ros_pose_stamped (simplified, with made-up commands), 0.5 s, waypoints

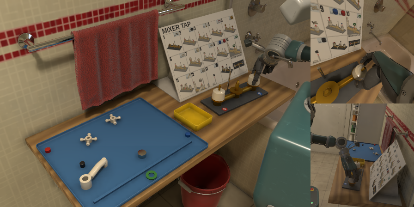R 351 -645 69, 19 5 -98, 27 -96 1, 60, tips 14 9 124, 24 84 125, 6 84 126, -10 40 66, -21 39 59. Base. Camera 49 486 698, 48 -67 -57, -81 -58 1
pose: {position: {x: 0.3508, y: -0.6448, z: 0.0691}, orientation: {x: -0.986, y: -0.138, z: -0.097, w: 0.010}}
gripper: {position: 0.0596}
thumb: {thumb_x: 0.0145, thumb_y: 0.0094, thumb_z: 0.1242}
index: {index_x: 0.0240, index_y: 0.0839, index_z: 0.1254}
middle: {middle_x: 0.0064, middle_y: 0.0842, middle_z: 0.1257}
ring: {ring_x: -0.0101, ring_y: 0.0401, ring_z: 0.0658}
little: {little_x: -0.0213, little_y: 0.0395, little_z: 0.0594}
base: {forward: 0.0000, left: 0.0000, turn_left: 0.000}

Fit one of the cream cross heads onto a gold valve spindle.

pose: {position: {x: 0.3504, y: -0.6397, z: 0.1107}, orientation: {x: -0.985, y: -0.145, z: -0.093, w: 0.009}}
gripper: {position: 0.0598}
thumb: {thumb_x: 0.0146, thumb_y: 0.0096, thumb_z: 0.1242}
index: {index_x: 0.0240, index_y: 0.0841, index_z: 0.1254}
middle: {middle_x: 0.0063, middle_y: 0.0844, middle_z: 0.1258}
ring: {ring_x: -0.0101, ring_y: 0.0400, ring_z: 0.0663}
little: {little_x: -0.0212, little_y: 0.0392, little_z: 0.0587}
